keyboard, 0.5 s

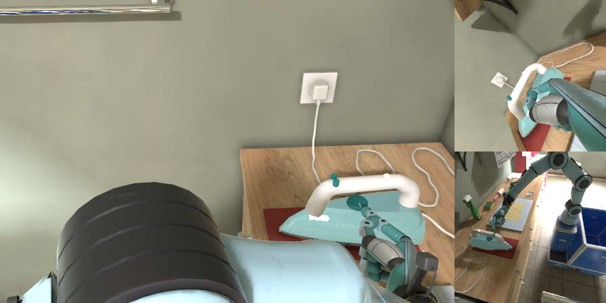R 209 566 525, -67 18 72, 74 22 63, 0, tips 39 93 112, 34 127 147, 6 48 76, -12 45 70, -26 44 65. Camera 680, 0 60 80, 100 0 0

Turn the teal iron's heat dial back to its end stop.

> a1 f2 w8
